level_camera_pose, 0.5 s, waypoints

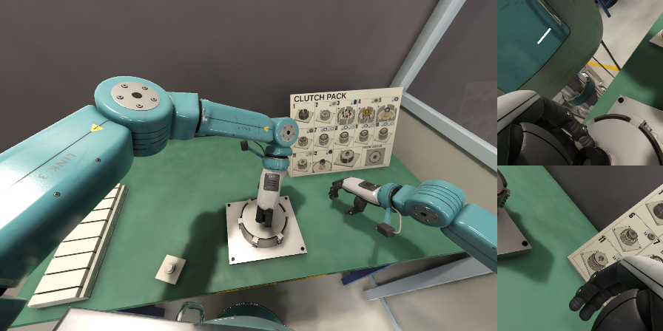R 283 479 283, -5 99 11, -43 -12 89, 40, tips 15 19 124, 23 74 125, 7 74 125. L 43 448 236, 1 100 -1, 14 1 99, 26, tips 22 -25 124, 25 -67 125, 4 -67 125. Base. Camera 546, 0 74 68, 100 0 0
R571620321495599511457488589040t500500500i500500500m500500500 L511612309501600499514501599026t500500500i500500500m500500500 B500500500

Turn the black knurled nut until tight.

Rt499501500i500501500 L510612309500600500514500599045t498511500i500488500m501489500
